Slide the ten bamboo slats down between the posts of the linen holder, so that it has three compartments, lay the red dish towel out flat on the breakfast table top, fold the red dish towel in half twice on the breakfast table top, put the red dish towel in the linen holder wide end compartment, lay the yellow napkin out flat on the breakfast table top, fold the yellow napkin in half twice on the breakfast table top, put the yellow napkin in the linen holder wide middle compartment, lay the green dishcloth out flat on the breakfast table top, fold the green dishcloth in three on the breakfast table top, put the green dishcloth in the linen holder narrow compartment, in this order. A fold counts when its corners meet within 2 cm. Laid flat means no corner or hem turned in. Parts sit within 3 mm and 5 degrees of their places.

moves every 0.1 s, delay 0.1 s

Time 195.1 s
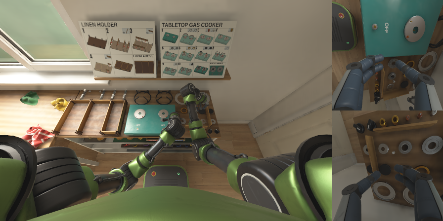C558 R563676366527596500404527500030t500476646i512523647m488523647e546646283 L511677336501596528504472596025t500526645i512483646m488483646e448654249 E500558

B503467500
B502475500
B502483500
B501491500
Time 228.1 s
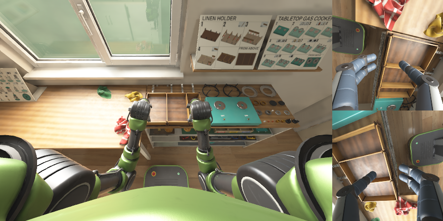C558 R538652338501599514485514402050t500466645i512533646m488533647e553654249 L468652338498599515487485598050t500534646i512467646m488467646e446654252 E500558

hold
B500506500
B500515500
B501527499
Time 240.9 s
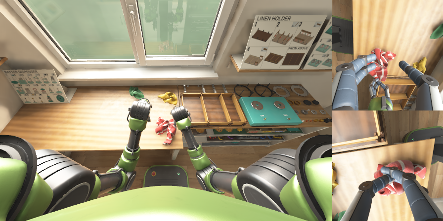C558 R517684344500600500496500400000t500511638i512494643m488517644e551654251 L468652338498599515487485598050t500534646i512467646m488467646e446654252 E500558

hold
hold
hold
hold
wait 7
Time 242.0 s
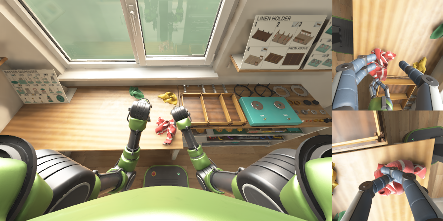C558 R517684344500600500496500400000t500511638i512494643m488517644e551654251 L468652338498599515487485598050t500534646i512467646m488467646e446654252 E500558

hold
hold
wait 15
R499495499 L499501499500499498500t500508500i500492500m500492500
R497489499 L498504499501499496500t500510500i500490500m500490500
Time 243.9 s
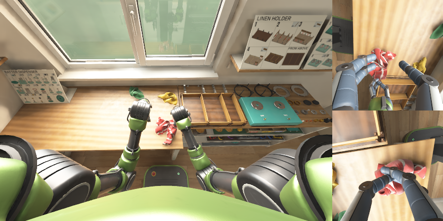C558 R517684344500600500496500400000t500511638i512494643m488517644e551654251 L468652338498599515487485598050t500534646i512467646m488467646e446654252 E500558

R495480499 L495508499501498493500
R493473498 L493511498501497490500
R490466499 L491514498501496487500
R488461499 L489516499502495485500
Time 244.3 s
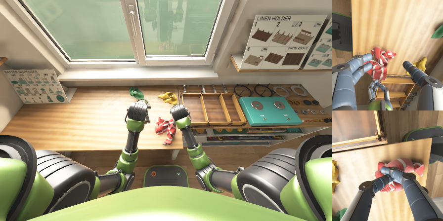C558 R516679344500600500496500400000t500511638i512494643m488517644e550654253 L467654338504599515485486598069t500543646i512458646m488458646e445654249 E500558

R488457498 L488518500502495483500
R488454497 L488519500502495482500
R489452497 L487520500502495482500
R490451498501501500500 L487520500502494482500
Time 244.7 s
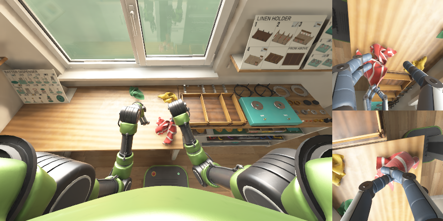C558 R512667343500600500496500400000t500511638i512494643m488517644e547653259 L464659339520596517477488597069t500544646i512457646m488457646e443654241 E500558

R493451503505503499500 L488520501503494482500
R495453508509506499500 L489521501503494482500
R499455512512508498500 L490521501503494482500
R501455514514509498500 L489520500502495482500
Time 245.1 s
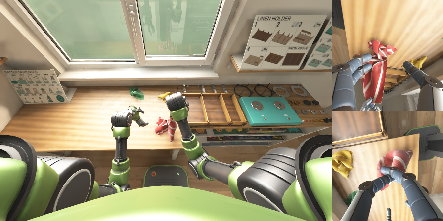C558 R509652344500600504494504400000t500511638i512494643m488517644e542651266 L461666339538590521469491595069t500544646i512457646m488457646e443654233 E500558

R502455516515510497500 L489520499502495482500
R503456516516510497500 L489519499502495483500
R502460515515509497500 L490518499502495484500
R502466513513508498500 L491516499502495486500
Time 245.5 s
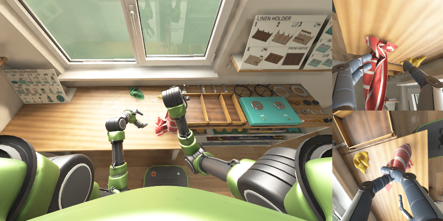C558 R510638350504598520484520403000t500511638i512494643m488517644e537649272 L458672340554581525463496593069t500544646i512457646m488457646e446653227 E500558

R502473510510507499500 L493513500501496489500
R502479508507505499500 L495509499501497492500
R502487505505503499500 L497505499
R502493502
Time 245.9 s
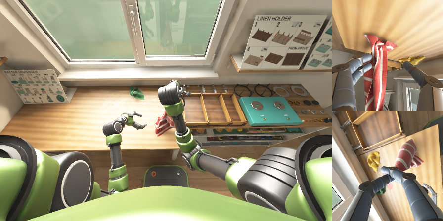C558 R510628354508595531477532408000t500511638i512494643m488518644e533647275 L455676340563572529458500591069t500544646i512457646m488457646e449652225 E500558

hold
hold
hold
hold
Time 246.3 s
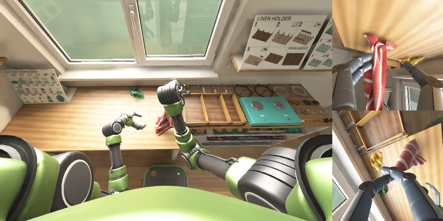C558 R511626355509594533476534409000t500511638i512494643m488518644e533647276 L455677340564571530458500591069t500544646i512457646m488457646e449652225 E500558

hold
R501500499 L501499500
R502500499 L502499500
hold
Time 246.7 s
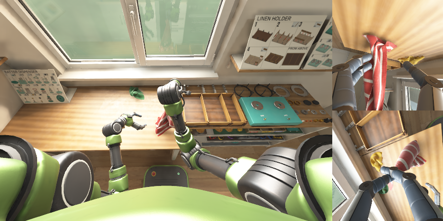C558 R511626355509594533476534409000t500511638i512494643m488518644e533647276 L455677340564571530458500591069t500544646i512457646m488457646e449652225 E500558

hold
hold
hold
hold
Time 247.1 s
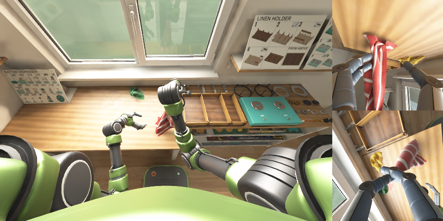C558 R511627355509594533476534409000t500511638i512494643m488518644e533647276 L455677340564571530458500591069t500544646i512457646m488457646e449652225 E500558

hold
hold
hold
hold
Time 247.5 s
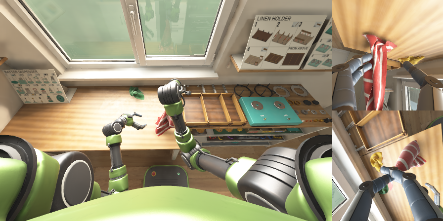C558 R511627355509594533476534409000t500511638i512494643m488518644e533647276 L455677340564571530458500591069t500544646i512457646m488457646e449652225 E500558

R501498499 L500498499
R501494499e500495501 L500495499e500495500
R501488499e500488501 L500488499e500488500
R500480499e500480500 L501480499e500480500
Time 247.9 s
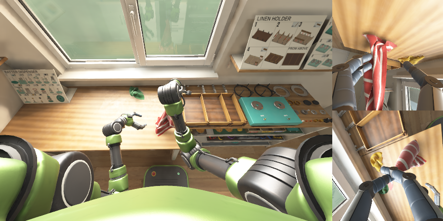C558 R511626355509594533476534409000t500511638i512494643m488518644e533647276 L455677340564571530458500591069t500544646i512457646m488457646e449653225 E500558

R500473499e499474501 L501473499e500475500
R500466499e497470504 L501466499e500472501
R501465499e497469504 L501465499e500471501
R501467499e498470503 L500467499e500471501
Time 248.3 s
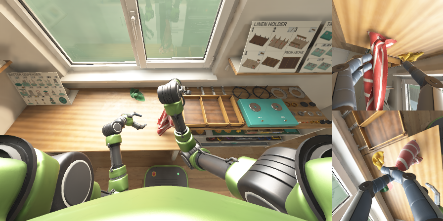C558 R511625355509594533476534409000t500511638i512494643m488518644e532648276 L455676340564571530458500591069t500544646i512457646m488457646e449653225 E500558

R501470499e500471501 L500470499e500472501
R501470498e500471501 L500471499e500472501
R501470498e500471501 L501470499e500472501
R501472498e500472500 L501472499e500472500
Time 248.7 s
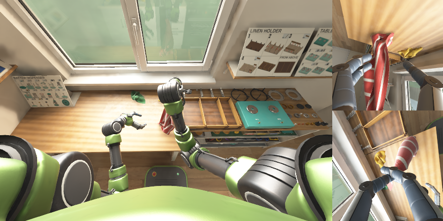C558 R511625355509594533476534409000t500511638i512494643m488518644e532647277 L455675340564571530458500591069t500544646i512457646m488457646e449653225 E500558

R501472499e500472500 L501472499e500472500
R501472499e500472500 L501472499e500472500
R501472499e500472500 L501472499e500472500
R500472499e500472500 L501472499e500472500
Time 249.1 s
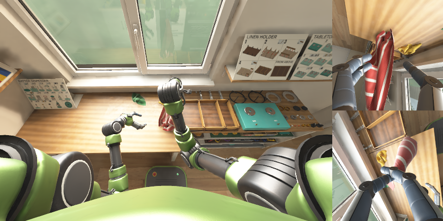C558 R511625355509594533476534409000t500511638i512494643m488518644e532647277 L455675340564571530458500591069t500544646i512457646m488457646e449653225 E500558

R500472499e500472500 L500472499e500472500
R500471499e500472500 L500471499e500472500
R501472499e500472500 L500471499e500472500
R501475498e502473498 L501474499e500472500
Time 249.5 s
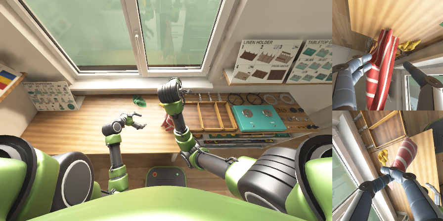C558 R511625355509594533476534409000t500511638i512494643m488518644e532647277 L455675340564571530458500591069t500544646i512457646m488457646e449653225 E500558

R501481498m500489496e503477496 L501481499e500474499
R501488498 L501489499
hold
hold
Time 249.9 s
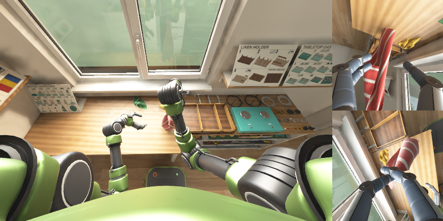C558 R511627355509594533476534409000t500511638i512494643m488517644e533647276 L455677340564571530458500591069t500544646i512457646m488457646e449653225 E500558

hold
L500498499
hold
hold
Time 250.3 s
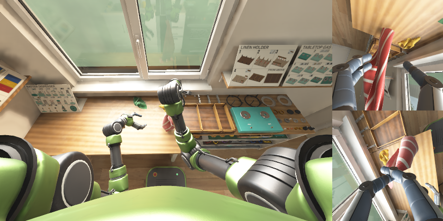C558 R511627355509594533476534409000t500511638i512494643m488517644e533647275 L455677340564571530458500591069t500544646i512457646m488457646e449652225 E500558

hold
hold
hold
hold
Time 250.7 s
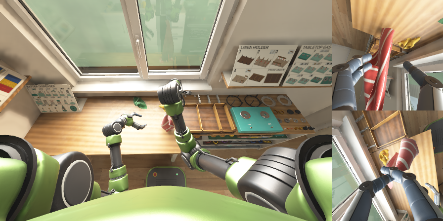C558 R511626355509594533476534409000t500511638i512494643m488517644e533647276 L455677340564571530458500591069t500544646i512457646m488457646e449652225 E500558

hold
hold
hold
hold
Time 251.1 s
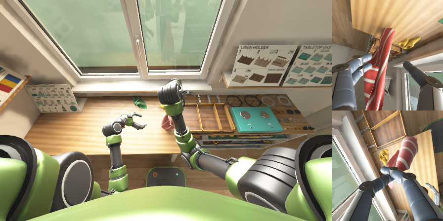C558 R511626355509594533476534409000t500511638i512494643m488517644e533647275 L455677340564571530458500591069t500544646i512457646m488457646e449652225 E500558

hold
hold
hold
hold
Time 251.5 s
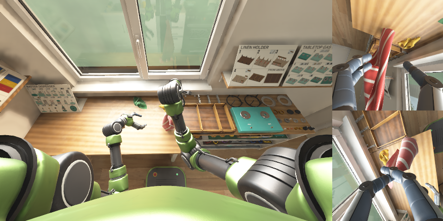C558 R511626355509594533476534409000t500511638i512494643m488517644e533647276 L455677340564571530458500591069t500544646i512457646m488457646e449652225 E500558

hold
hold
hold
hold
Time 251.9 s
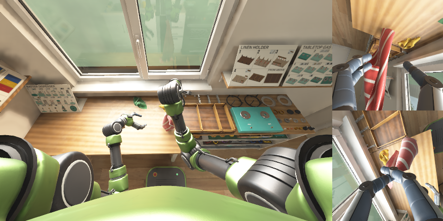C558 R511626355509594533476534409000t500511638i512494643m488517644e533647276 L455677340564571530458500591069t500544646i512457646m488457646e449652225 E500558

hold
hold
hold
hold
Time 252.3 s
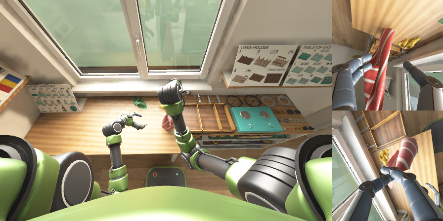C558 R511626355509594533476534409000t500511638i512494643m488517644e533647276 L455677340564571530458500591069t500544646i512457646m488457646e449652225 E500558

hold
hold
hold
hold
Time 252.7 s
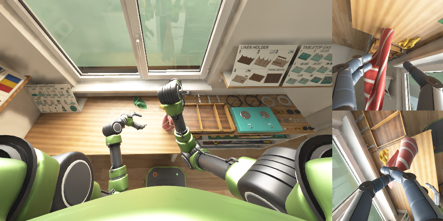C558 R511626355509594533476534409000t500511638i512494643m488517644e533647276 L455677340564571530458500591069t500544646i512457646m488457646e449652225 E500558

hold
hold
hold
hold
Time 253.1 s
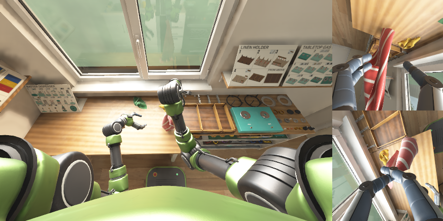C558 R511626355509594533476534409000t500511638i512494643m488517644e533647276 L455677340564571530458500591069t500544646i512457646m488457646e449652225 E500558

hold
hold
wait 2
B500503500
B501509500
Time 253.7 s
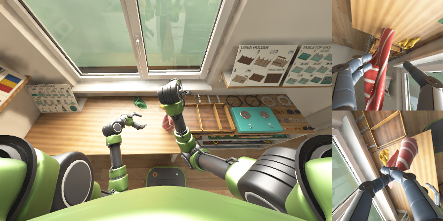C558 R511626355509594533476534409000t500511638i512494643m488517644e533647276 L455677340564571530458500591069t500544646i512457646m488457646e449652225 E500558

B501518500
B502526501
L496500499 B503534501
B503541501
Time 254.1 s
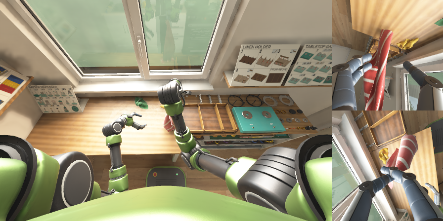C558 R510626355508594533476534409000t500511638i512494643m488517644e531647276 L454677340563571530458500591069t500544646i512457646m488457646e447652225 E500558

B503547501
B504552501
B505557502
B505561502
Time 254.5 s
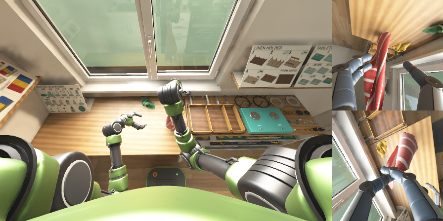C558 R511626355509594533476534409000t500511638i512494643m488517644e533647276 L455677340564571530458500591069t500544646i512457646m488457646e449652225 E500558

B504564502
B505566501
B505568502
B505568502
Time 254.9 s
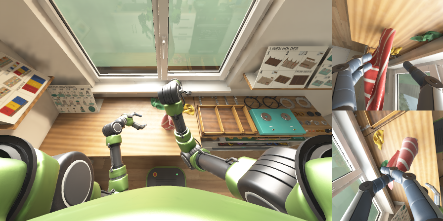C558 R511626355509594533476534409000t500511638i512494643m488517644e533647275 L455677340564571530458500591069t500544646i512457646m488457646e449652225 E500558

B505567502
B505564501
B505561501
B504558502
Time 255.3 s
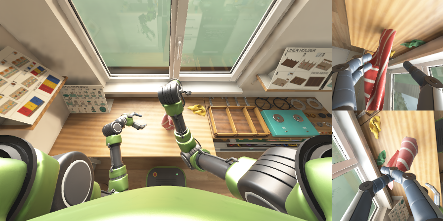C558 R511626355509594533476534409000t500511638i512494643m488517644e534647276 L455677340564571530458500591069t500544646i512457646m488457646e450652225 E500558

B504554502
B504548501
B503541501
B502535501
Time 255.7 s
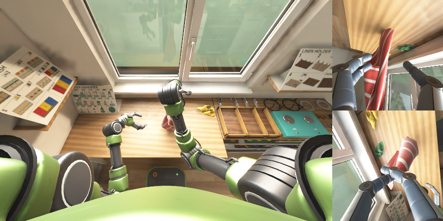C558 R511626355509594533476534409000t500511638i512494643m488517644e531647276 L456677340564571530458500591069t500544646i512457646m488457646e447652225 E500558

B502528501
B502520500
B501512500
hold
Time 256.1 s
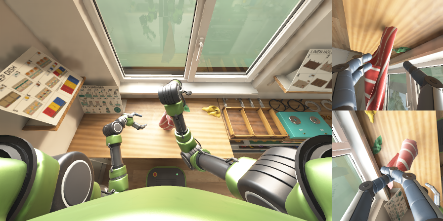C558 R512626355509594533476534409000t500511638i512494643m488517644e534647276 L456677340564571530458500591069t500544646i512457646m488457646e450652225 E500558

hold
hold
hold
hold
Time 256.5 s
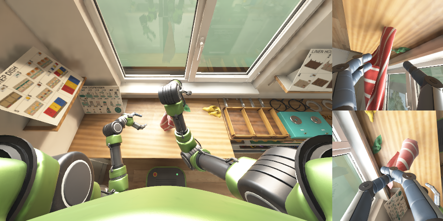C558 R511626355509594533476534409000t500511638i512494643m488517644e533647275 L455677340564571530458500591069t500544646i512457646m488457646e449652225 E500558

hold
hold
hold
hold
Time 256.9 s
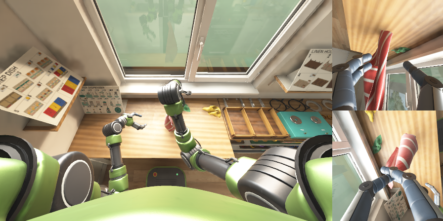C558 R511626355509594533476534409000t500511638i512494643m488517644e533647276 L455677340564571530458500591069t500544646i512457646m488457646e449652225 E500558

hold
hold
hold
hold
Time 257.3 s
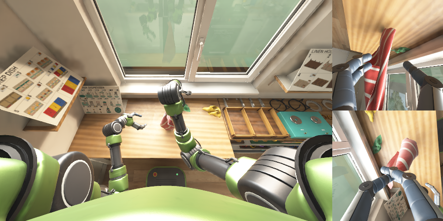C558 R511626355509594533476534409000t500511638i512494643m488517644e533647276 L455677340564571530458500591069t500544646i512457646m488457646e449652225 E500558

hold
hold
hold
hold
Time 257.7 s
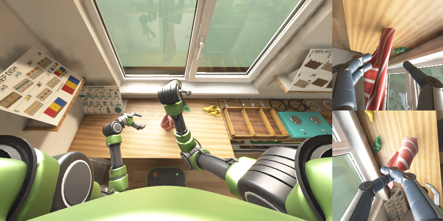C558 R511626355509594533476534409000t500511638i512494643m488517644e533647276 L455677340564571530458500591069t500544646i512457646m488457646e449652225 E500558

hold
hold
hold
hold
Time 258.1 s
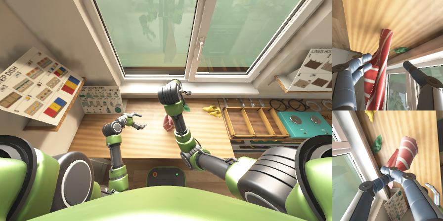C558 R511626355509594533476534409000t500511638i512494643m488517644e533647276 L455677340564571530458500591069t500544646i512457646m488457646e449652225 E500558

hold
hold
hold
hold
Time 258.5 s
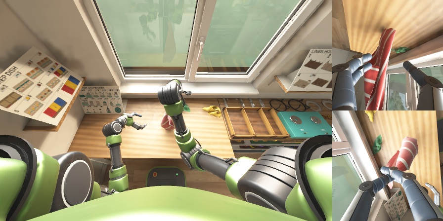C558 R511626355509594533476534409000t500511638i512494643m488517644e533647276 L455677340564571530458500591069t500544646i512457646m488457646e449652225 E500558

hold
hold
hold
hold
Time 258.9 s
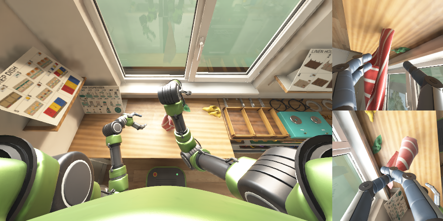C558 R511626355509594533476534409000t500511638i512494643m488517644e533647276 L455677340564571530458500591069t500544646i512457646m488457646e449652225 E500558

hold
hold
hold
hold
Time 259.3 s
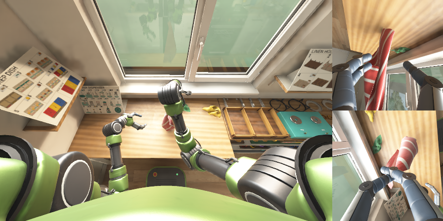C558 R511626355509594533476534409000t500511638i512494643m488517644e533647276 L455677340564571530458500591069t500544646i512457646m488457646e449652225 E500558

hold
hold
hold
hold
